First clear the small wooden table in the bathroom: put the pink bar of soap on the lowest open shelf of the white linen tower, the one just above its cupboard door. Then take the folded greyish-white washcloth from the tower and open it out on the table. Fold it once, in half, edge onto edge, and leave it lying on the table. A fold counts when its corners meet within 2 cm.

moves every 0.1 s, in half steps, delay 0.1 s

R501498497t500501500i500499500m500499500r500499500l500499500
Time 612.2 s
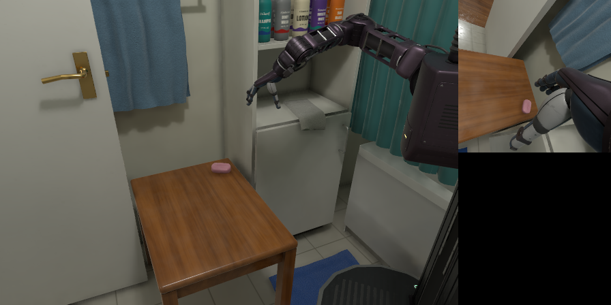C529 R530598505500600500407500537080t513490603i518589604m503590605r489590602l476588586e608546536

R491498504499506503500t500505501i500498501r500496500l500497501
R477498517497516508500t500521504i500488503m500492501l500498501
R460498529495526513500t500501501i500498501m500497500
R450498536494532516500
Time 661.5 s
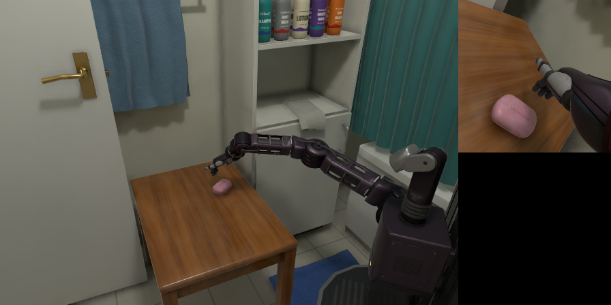C529 R492682528500600500419500559000t547587562i518576605m503577605r489580602l467603572e578648511

R502498499
R502498499
hold
Rt502498502i500501500
Rt515484510i500504500m500502500
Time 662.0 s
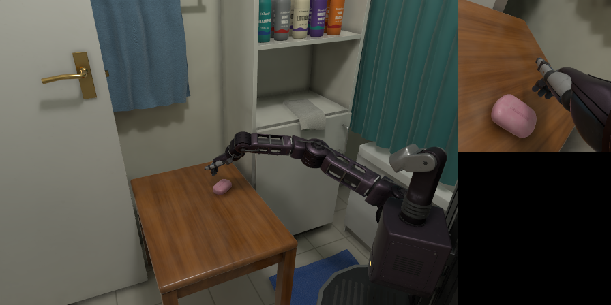C529 R492682528500600500419500559000t547587562i518576605m503577605r489580602l467603572e579648511

Rt518460525i500508500m500506500r500503501l501498502
Rt500437536i500507500m500510500r500506501l504493507
Rt464425532i500508499m500510500r500506500l507490510
Rt451441517m500507500r500507500l507490508
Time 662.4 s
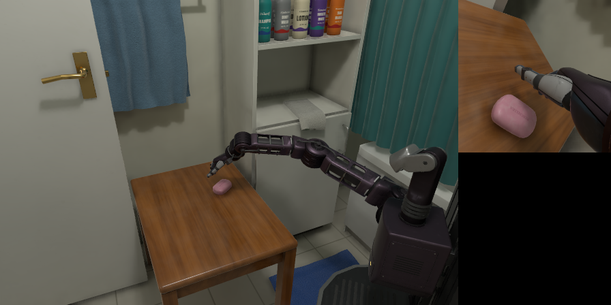C529 R492682528500600500419500559020t564551587i518584605m503583606r489583603l469599577e579648511

Rt466465503l504494504
Rt486483497l502495503
Rt493493498
R501506497t494497499
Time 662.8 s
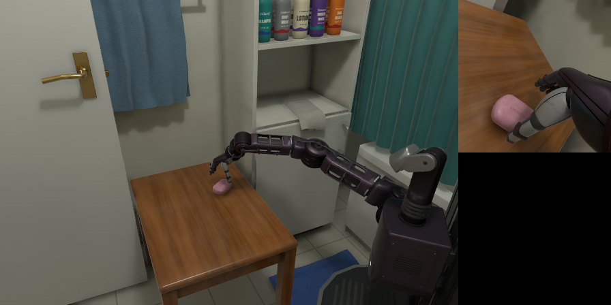C529 R492682528500600500419500559080t518492604i518589604m503589606r489590603l475589585e579648511

R501522497500498500500
R500536500
R500542500500496500500
R500542500
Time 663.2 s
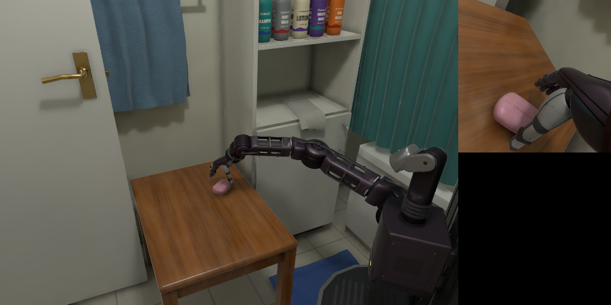C529 R492686528500600500418500558080t513489603i518589604m503589606r489590603l476588585e579649512

R501540497500496500500
R501532497
hold
hold
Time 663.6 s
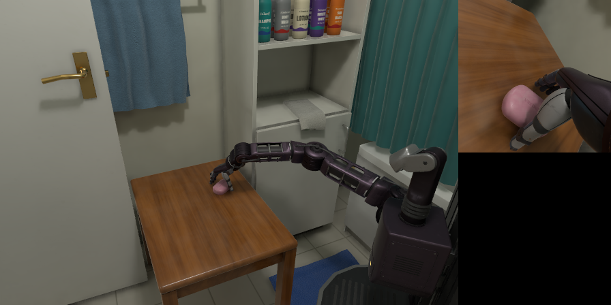C529 R492694528500600500417500556080t512489603i518589604m503589606r489590603l476588585e580653515

hold
Rt500505501i500493501m500495500r500495500l500497502
hold
Rt500505501i500493501
Rt500506500i500495500m500496500r500497499
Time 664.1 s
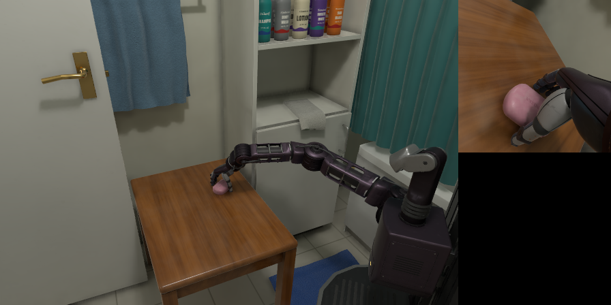C529 R492695528500600500417500556075t513495604i518581606m503585606r489585603l476585587e580653515

Rt500506500i500495500m500496500r500496499
Rt500505500i500496500m500496500r500496500
Rt500505500i500496500m500496500r500494500l500503498
Rt500506500i500496500m500495500r500494500
Rt500506500i500496500m500495500r500495500
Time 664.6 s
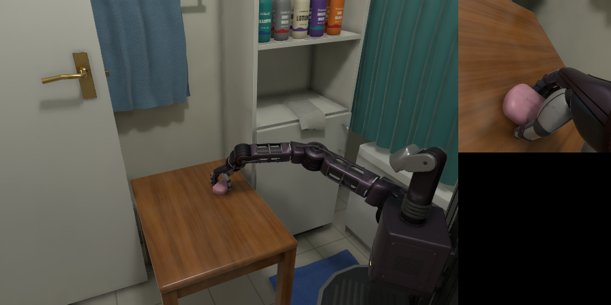C529 R492695528500600500417500556062t513502604i518575606m503579605r489578602l476586586e580653515

Rt500505500i500496500m500495500r500495500l500501500
Rt500505500i500496500m500495500r500495500
Rt500499500i500501500m500495500r500495500
Rt500499500i500501500m500495500r500495500
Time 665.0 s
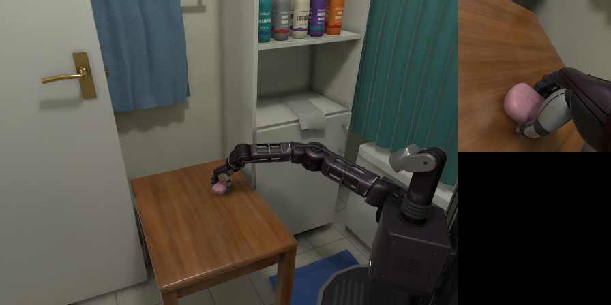C529 R492695528500600500417500556053t513506604i518572605m503573606r489572602l476588586e580653515

Rt500501500m500500499r501500500
Rt500508500i500497500r501500500
Rt500514500i500494500m500499500
Rt500515499i500493500m500496500r500498500
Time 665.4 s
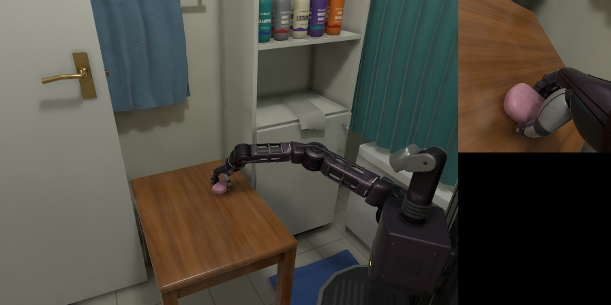C529 R492695528500600500417500556053t513507604i518572606m503572605r490571602l476588586e580653515

Rt500513499i500493500m500495500
Rt500513499i499492500m500494500
Rm500495499r500497500
hold
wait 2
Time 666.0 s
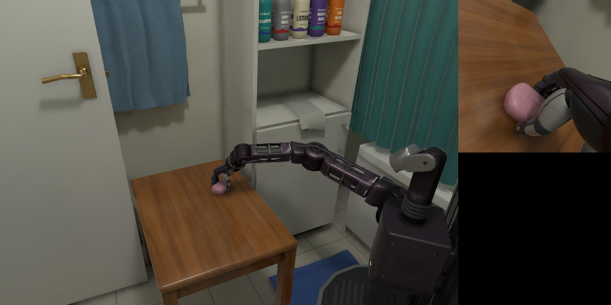C529 R492695528500600500417500556050t513508605i517571606m503571605r490571602l476588586e580653515

R502492499e500488500
R502482499e500478500
R499470498e500470500
R499462498e500464500
R499454498e500456500
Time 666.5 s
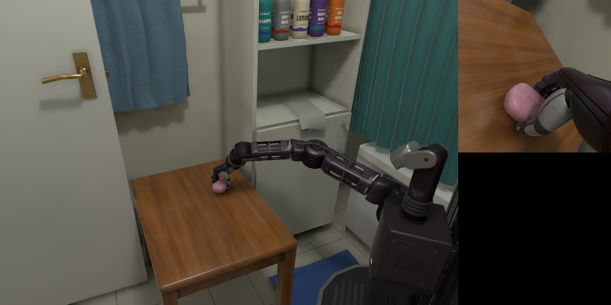C529 R492692528500600500417500556050t513508605i517571606m503571605r490571602l476588586e580650515

R501448497e500450500
R501440497e502446499
R502434499e501444497
R500438500e499448498
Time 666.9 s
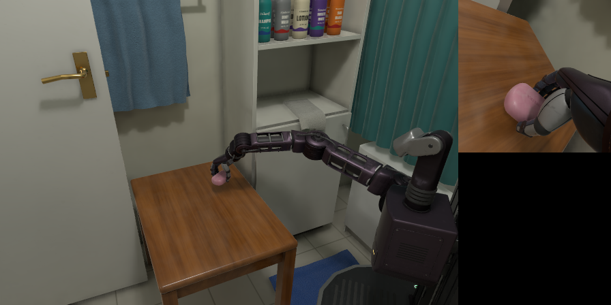C529 R492682528500600500417500556050t513508605i517571606m503571605r490571602l476588586e580640515

R501448497e500452500
R501450497e500452500
R502448499e500452500
R500450500e500454500
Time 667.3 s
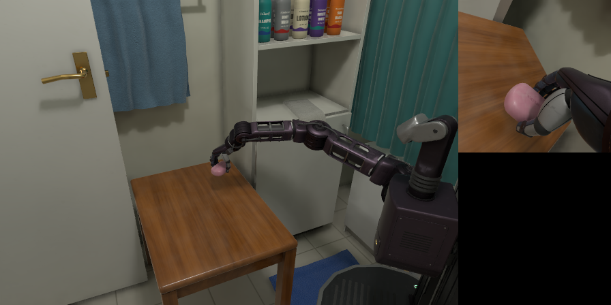C529 R492671528500600500417500556050t513508605i517571606m503571605r490571602l476588586e580630514

R499452498e500454500
R501450497e500452500
R501448497e500452500
R502448499e500450500
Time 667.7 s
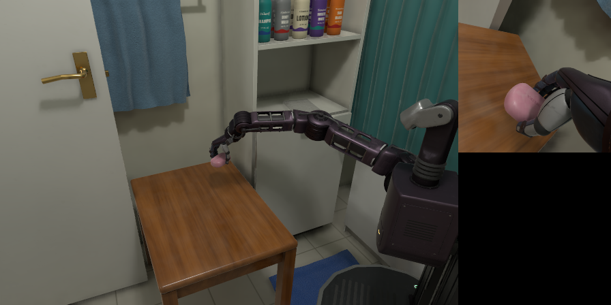C529 R492661528500600500417500556050t513508605i517571606m503571605r490571602l476588586e579620514

R501452497t499513499i501493500e501452502
R501448497e500450500
R501448497e500452500
R502448499e500450500
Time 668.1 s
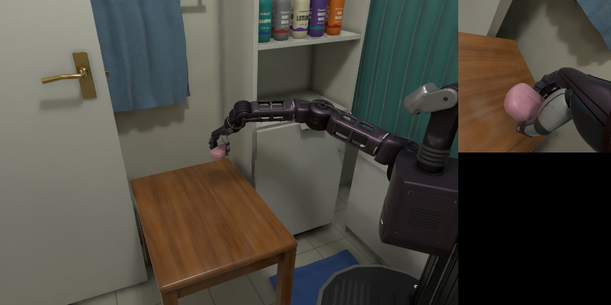C529 R492652528500600500417500556050t513508605i518571606m503571605r490571602l476588586e580610514

R501450497e500452500
R502448499e500452500
R501450497e500454500
R501452497e500454500
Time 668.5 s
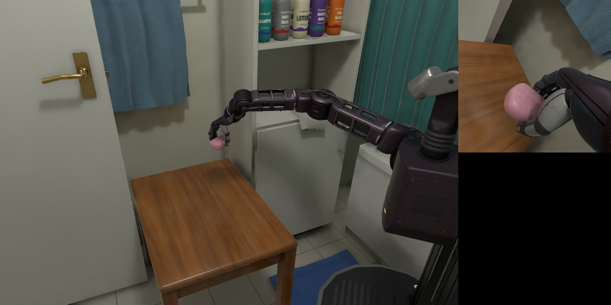C529 R492642528500600500417500556050t513508605i518571606m503571605r490571602l476588586e580601514

R501452497e500452500
R500450500e500452500
R501448497e500452500
R501452497e500452500
